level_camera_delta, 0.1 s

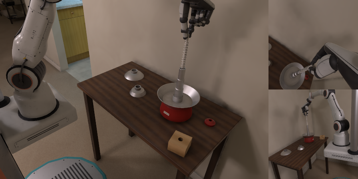R 234 295 847, 0 100 -2, 73 2 68, 0, tips 22 50 176, 23 78 178, 9 64 89, -15 61 80, -32 60 72. Camera 741, 0 57 82, 100 -1 0

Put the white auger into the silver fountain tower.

R501537499500500500500t502514496i502485494m500500500r500500500l501500500
